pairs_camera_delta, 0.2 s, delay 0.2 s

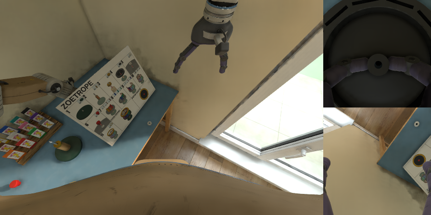R 119 -120 400, 0 50 86, -100 0 0, 126, tips 0 -74 146, 0 74 147. L -472 -63 782, -16 6 99, 94 -30 17, 20, tips 0 20 129, 0 -17 130. Base. Camera 1389, 0 -50 -87

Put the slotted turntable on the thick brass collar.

R: position x=+0 y=+0 z=+0 | L: position x=+1 y=-6 z=-12 grip=-15 thumb thumb_x=+0 thumb_y=-12 thumb_z=-6 index index_x=+0 index_y=+19 index_z=-10 | base forward=+0 left=+0 turn_left=+0.0
